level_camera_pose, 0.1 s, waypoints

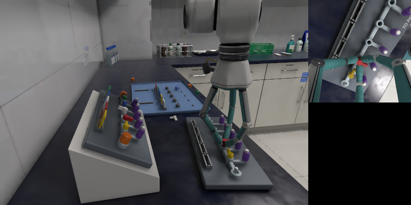R 172 272 403, 4 100 0, 100 -4 -6, 8, tips 0 -10 198, 9 5 198, -9 5 198. Base. Camera 326, -1 38 92, 100 2 0
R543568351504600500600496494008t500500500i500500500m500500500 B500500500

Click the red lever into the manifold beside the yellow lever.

R543570351504600500600496494000t500511496i486493494m514490494 B500499500
